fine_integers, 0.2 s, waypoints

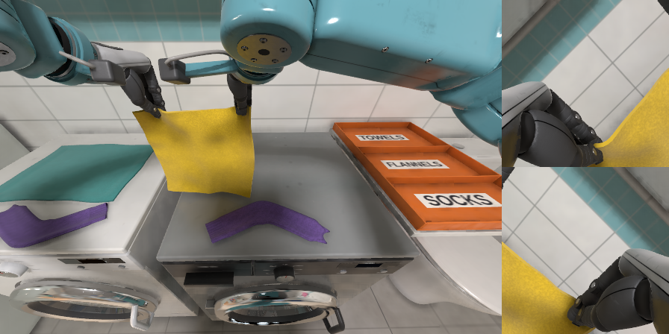R 545 18 264, 37 3 -93, 92 9 37, 0, tips 13 46 124, 21 44 124, 2 50 127. L 545 190 265, 37 -3 -93, -92 8 -38, 0, tips 15 -39 125, 22 -48 125, 3 -46 125. Base. Head 0 40. Camera 209 0 393, 76 0 -65, 0 -100 0
54496,1824,26440,19197,21182,4029,0,1265,4601,12421,2103,4423,12352,247,5036,12690,54501,18966,26450,-19252,21043,-4095,0,1480,-3890,12456,2162,-4823,12501,258,-4604,12503,0,0,0,-2,7013

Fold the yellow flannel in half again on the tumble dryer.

58588,1736,21773,19273,21058,3946,7,1898,7934,10678,1793,2534,11329,560,3476,11816,58328,18989,21813,-19373,20912,-4060,0,1924,-7355,10677,1781,-2588,11348,579,-3539,11855,0,-3,-4,19,7006
